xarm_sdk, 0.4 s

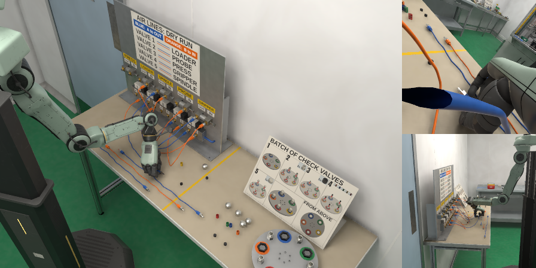R 290 -402 6, -4 -18 -98, -100 -8 5, 4, tips 22 38 128, 24 70 130, 8 53 86, -13 49 76. Base. Camera -844 -903 1464, 69 18 -70, 25 -97 0
arm.set_servo_cartesian([289.7, -401.6, 5.6, 176.9, -9.9, -84.9])
arm.set_gripper_position(31)
arm.move_thumb(22.4, 37.9, 127.8)
arm.move_index(24.4, 69.9, 129.7)
arm.move_middle(8.3, 52.5, 86.0)
arm.move_ring(-13.3, 48.8, 76.4)
base.move(0.0, 0.0, 0.0)

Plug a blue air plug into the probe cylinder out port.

arm.set_servo_cartesian([294.2, -397.4, 27.1, 176.8, -9.9, -84.9])
arm.set_gripper_position(0)
arm.move_thumb(23.4, 44.0, 126.6)
arm.move_index(25.5, 65.0, 128.6)
arm.move_middle(8.4, 52.5, 83.6)
arm.move_ring(-13.3, 48.8, 73.9)
